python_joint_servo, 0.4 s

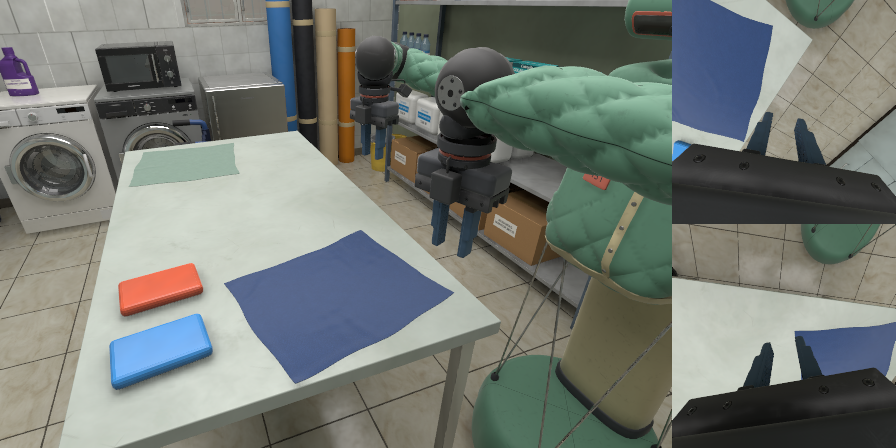R joints 117 69 -99 129 108 -97 40, 557 -327 188, 0 0 -100, -35 94 0, 32. L joints 108 42 -90 117 -73 95 -84, 644 108 207, 0 0 -100, -35 94 0, 32. Torso joints 541. Camera 964 497 508, -31 -81 -49, -93 36 -2
right.servo_j([2.050, 1.212, -1.724, 2.258, 1.881, -1.693, 0.693])
right.gripper.move(0.032)
left.servo_j([1.889, 0.741, -1.563, 2.040, -1.268, 1.662, -1.468])
left.gripper.move(0.032)
torso.move(0.541)

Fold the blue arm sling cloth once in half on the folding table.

right.servo_j([2.020, 1.171, -1.736, 2.245, 1.856, -1.659, 0.415])
left.servo_j([1.908, 0.693, -1.604, 2.093, -1.263, 1.604, -1.083])
